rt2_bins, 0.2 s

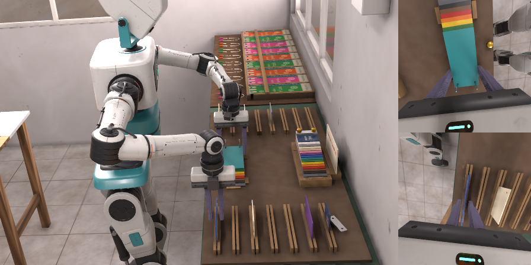R 308 -447 85, 0 0 -100, 100 -9 0, 22. L 406 4 48, 0 0 -100, -100 9 0, 79. Base. Camera 263 -1727 1039, 1 89 -46, 100 -5 -7

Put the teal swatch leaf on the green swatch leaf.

0 128 128 128 128 128 128 255 128 128 128 128 128 128 55 128 128 128
